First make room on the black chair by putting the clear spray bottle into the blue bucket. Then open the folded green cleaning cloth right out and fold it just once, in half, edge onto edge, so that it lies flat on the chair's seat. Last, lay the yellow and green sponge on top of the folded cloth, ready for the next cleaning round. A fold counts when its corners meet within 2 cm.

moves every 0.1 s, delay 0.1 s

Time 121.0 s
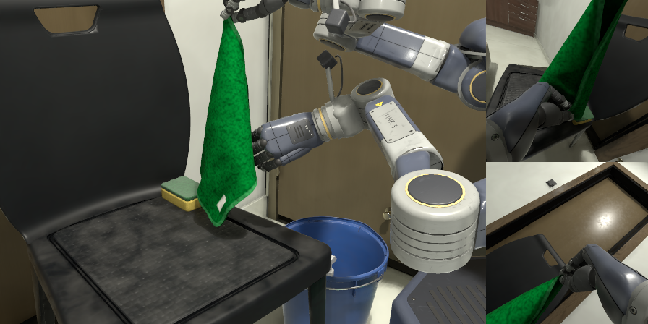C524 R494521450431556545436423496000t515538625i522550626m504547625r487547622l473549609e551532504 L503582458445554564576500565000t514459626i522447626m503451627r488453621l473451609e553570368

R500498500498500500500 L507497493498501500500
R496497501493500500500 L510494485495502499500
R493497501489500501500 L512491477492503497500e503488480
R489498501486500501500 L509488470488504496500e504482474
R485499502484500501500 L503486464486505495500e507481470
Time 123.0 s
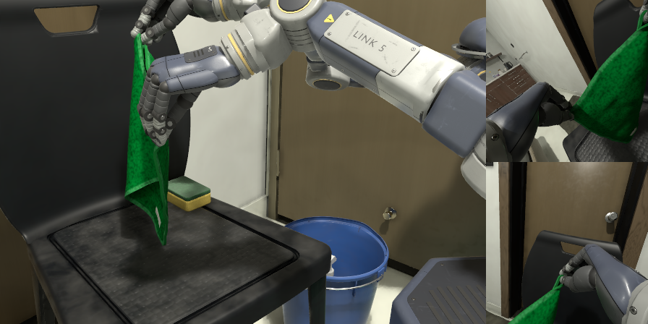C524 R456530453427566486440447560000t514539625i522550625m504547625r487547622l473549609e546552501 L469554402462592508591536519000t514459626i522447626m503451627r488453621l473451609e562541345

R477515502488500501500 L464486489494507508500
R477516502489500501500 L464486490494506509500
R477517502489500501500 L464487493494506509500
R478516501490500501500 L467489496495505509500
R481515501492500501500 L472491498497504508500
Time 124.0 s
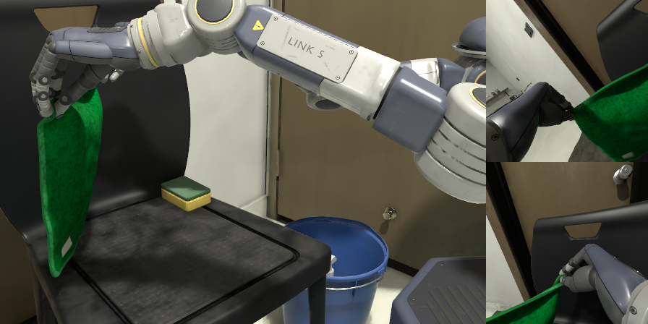C524 R436544454425558467441465573000t514539625i522550625m504547625r487547622l473549609e545561495 L440544396443582501582557498000t514459626i522447626m503451627r488453621l473451609e556542358

R501499500500500500500
hold
hold
hold
hold
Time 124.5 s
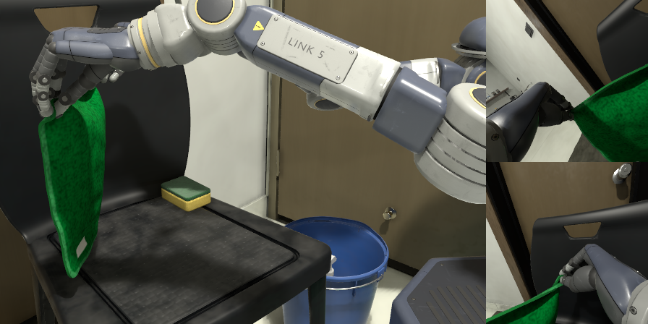C524 R436544454425558467441466573000t514539625i522550625m504547625r487547622l473549609e545561495 L440544396443582501582557498000t514459626i522447626m503451627r488453621l473451609e556542358

hold
hold
hold
hold
hold
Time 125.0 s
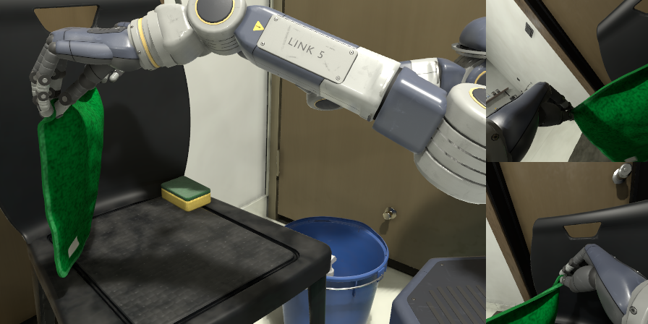C524 R436544454425558467441466573000t514539625i522550625m504547625r487547622l473549609e545561495 L440544396443582501582557498000t514459626i522447626m503451627r488453621l473451609e556542358

hold
hold
hold
hold
hold
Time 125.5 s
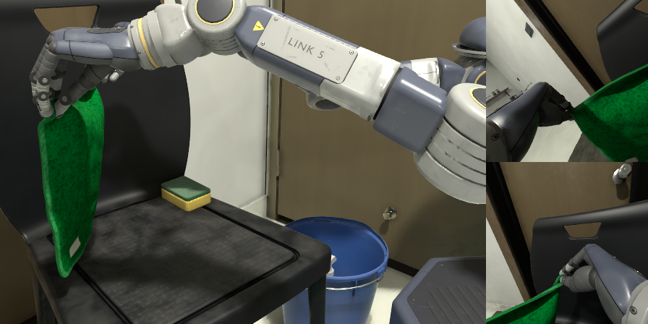C524 R436544454425558467441466573000t514539625i522550625m504547625r487547622l473549609e545561495 L440544396443582501582557498000t514459626i522447626m503451627r488453621l473451609e556542358

hold
hold
R502499501498500499500
R502499501496501498500 L502499500e501498500
R503498501493501497500e500496499 L504499500e502498498
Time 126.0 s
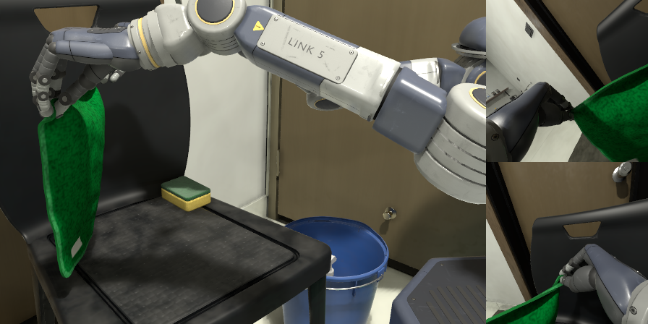C524 R437544454426558466441468574000t514539625i522550625m504547625r487547622l473549609e545561495 L440544396443582501582557498000t514459626i522447626m503451627r488453621l473451609e556542358

R504498500490501496500 L505499500e502500497
R504499502487503495500 L505499501
R504500501485503493500 L505500500
R505500501485503492500 L505500500
R506500501485503493500 L505500500
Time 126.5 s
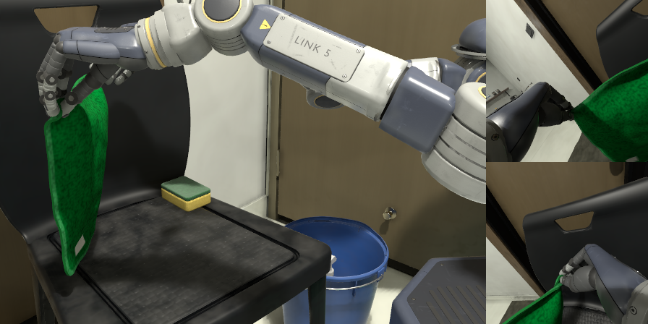C524 R438544454430556456442492581000t514539625i522550625m504547625r487547622l473549609e545559494 L442544396443582501582557498000t514459626i522447626m503451627r488453621l473451609e557542356

R505500502484503493500 L505500500
R504500502484502493500 L505500500
R504500502485502493500 L505499500
R504500502485503493500 L505499500
R504500501485503493500 L505500500
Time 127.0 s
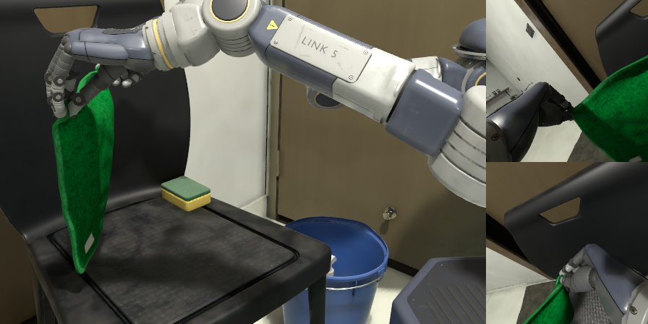C524 R441544454435550443448524582000t514539625i522550625m504547625r487547622l473549609e544559492 L444544396443582501582557498000t514459626i522447626m503451627r488453621l473451609e558542353

R504501501485503493500 L504500500
R504501501484503493500e500497501 L504500499
R504500501484503493500 L504499500
R504500502485503493500 L504499500
R503501502485502493500 L504499500
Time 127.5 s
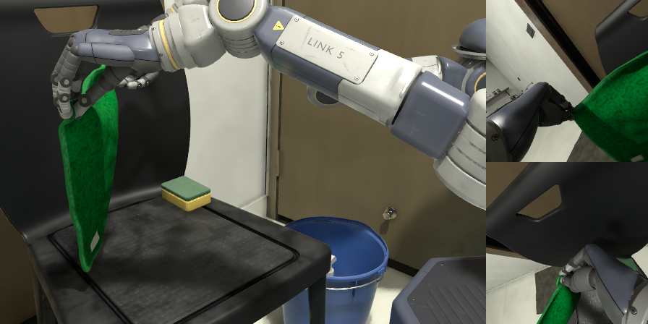C524 R443545454437540433458554573000t514539625i522550625m504547626r487547622l473549609e544557492 L446544396443582501582557498000t514459626i522447626m503451627r488453621l473451609e558542351

R503501502484502493500 L503500499
R503500501484503493500 L503500500
R503501501485503493500 L503500500
R503501501485503493500 L503500499
R503501502485503492500 L503500499
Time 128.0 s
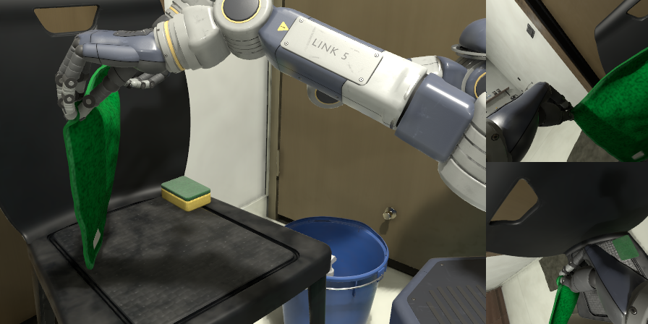C524 R444545454438527426470579554000t513539625i522549625m504547626r487547622l473549609e544557492 L447545395443582501582557498000t514459626i522447626m503451627r488453621l473451609e559542350

R503501502484502493500 L503499499
R503501501484502493500 L503499499
R503502501485503493500 L503500499
R503500501487503494500 L503500499
R502500501489502495500
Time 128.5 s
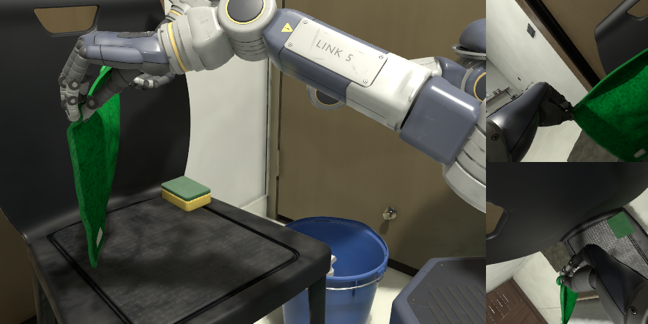C524 R445546455436513424484594529000t513539625i522549625m504547626r487547622l473549609e544559492 L448545395443582501582557498000t514459626i522447627m503451627r488453621l473451609e560543349

R502500501492501497500
R502500500495501498500
R501500500
hold
hold
hold
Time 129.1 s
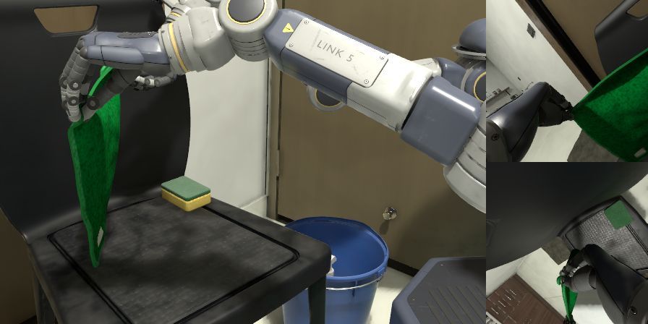C524 R445546455435508424489598519000t513539625i522549625m504547626r487547622l473549609e545560492 L449545395443582501582557498000t514459626i522447627m503451627r488453621l473451609e560543348

hold
hold
R502498500
hold
R501499500
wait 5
L529471516e507483495
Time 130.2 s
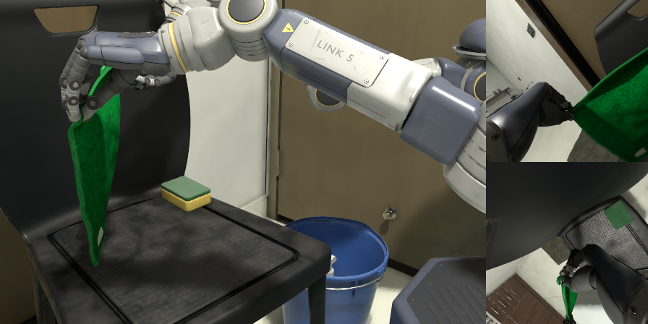C524 R445546455435508424489598519000t513539625i522549625m504547626r487547622l473549609e545560492 L449545395443582501582557498000t514459626i522447627m503451627r488453621l473451609e560543348

L555445531e512467495
L556443531e509469502
L542459524e500489508
L523477513e496500508
L508492504
